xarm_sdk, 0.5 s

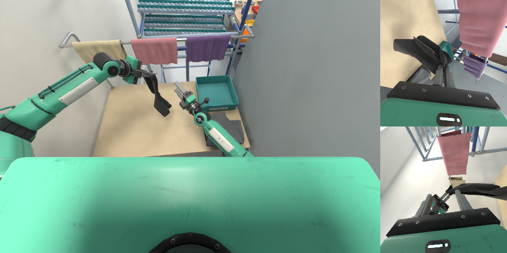R 603 69 417, 74 62 26, 24 12 -96, 60. L 680 226 436, 57 -47 -67, 55 -39 74, 5. Base. Head 0 62. Camera 120 2 901, 47 0 -88, 0 -100 0
right.set_servo_cartesian([602.6, 68.6, 416.7, -74.8, -3.8, -51.0])
right.set_gripper_position(460)
left.set_servo_cartesian([679.7, 225.9, 436.3, 132.3, 1.6, 52.3])
left.set_gripper_position(42)
base.move(0.0, 0.0, 0.0)
head.move(0.0, 62.0)

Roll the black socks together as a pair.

right.set_servo_cartesian([606.1, 102.4, 403.1, -73.0, -52.3, -55.3])
left.set_servo_cartesian([679.7, 225.6, 436.3, 132.3, 1.5, 52.2])
left.set_gripper_position(26)
base.move(0.1, 0.0, 0.0)
head.move(-0.1, 62.0)
